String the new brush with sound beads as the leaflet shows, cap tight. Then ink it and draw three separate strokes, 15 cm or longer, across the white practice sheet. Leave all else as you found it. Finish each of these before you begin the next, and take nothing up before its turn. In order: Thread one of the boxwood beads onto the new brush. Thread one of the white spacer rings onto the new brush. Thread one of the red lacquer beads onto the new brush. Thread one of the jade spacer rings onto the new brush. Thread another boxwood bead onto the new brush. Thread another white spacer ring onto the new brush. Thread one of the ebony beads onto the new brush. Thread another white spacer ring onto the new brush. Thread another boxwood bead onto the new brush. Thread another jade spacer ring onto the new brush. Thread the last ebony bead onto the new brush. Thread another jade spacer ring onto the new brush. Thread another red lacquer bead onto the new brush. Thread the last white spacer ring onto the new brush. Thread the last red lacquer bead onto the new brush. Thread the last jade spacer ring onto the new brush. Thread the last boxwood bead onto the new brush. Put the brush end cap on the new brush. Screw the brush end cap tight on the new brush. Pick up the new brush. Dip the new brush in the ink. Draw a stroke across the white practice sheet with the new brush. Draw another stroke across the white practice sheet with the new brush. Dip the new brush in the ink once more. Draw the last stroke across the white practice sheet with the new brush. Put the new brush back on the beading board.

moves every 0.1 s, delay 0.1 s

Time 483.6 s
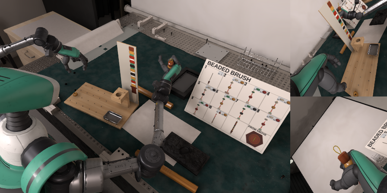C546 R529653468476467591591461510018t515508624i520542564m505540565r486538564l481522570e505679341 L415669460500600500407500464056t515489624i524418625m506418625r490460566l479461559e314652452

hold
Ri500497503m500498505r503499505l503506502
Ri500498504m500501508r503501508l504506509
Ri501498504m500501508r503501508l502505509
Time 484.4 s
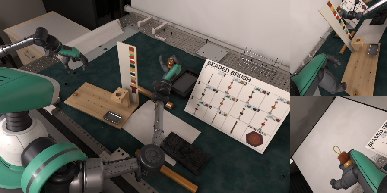C546 R529653468476467591591461510013t515511624i521538571m505540578r490537577l479532586e505679341 L415669460500600500407500464056t515489624i524418625m506418625r490460566l479461559e314652452

Ri500498503m500498504r500498504l501508508
Ri500498503m500498504r500498504l501509507
Ri500498503m500499504r501499504l501509507
Ri499498503m500499504r501499504l500510507
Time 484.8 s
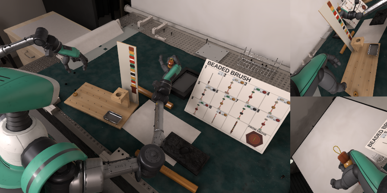C546 R529653468476467591591461510010t515511624i521535576m505537584r490535583l477543596e505679341 L415669460500600500407500464056t515489624i524418625m506418625r490460566l479461559e314652452

Ri499498503m500499504r500499504l501510506
Ri500499504m500499504r500499504l501511505
Ri500499504m500499504r500499504l501511504
Ri500499504m500499504r500500504l500512504
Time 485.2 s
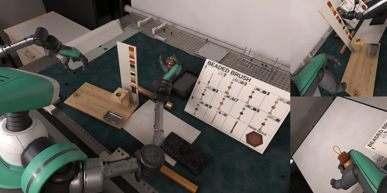C546 R529653468476467591591461510008t515511624i520533581m505536590r490534589l476556603e505679341 L415669460500600500407500464056t515489624i524418625m506418625r490460566l479461559e314652452

Ri500499504m500499504r500500504l500511503
R500499501499500501500i500499504m500500505r500500504l500508502
R501499505498501504500i500499504m500500505r500500504l501506502
R502499508497502506500i500499504m500500505r500500504l501504502
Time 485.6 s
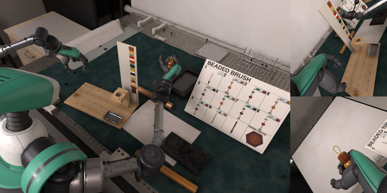C546 R529653469477468592592463510007t515512624i520532586m505535595r490535594l474566607e504679342 L415669460500600500407500464056t515489624i524418625m506418625r490460566l478461559e314652452

R502499509496502507500i500500504m500500504r500500504l502504501
R503501510496501506500i500500504m500500504r500500504l502505501
R502505512495499505500i500500504r500501504l502505501
R501508513494498504500i500500504r500500503l501505501
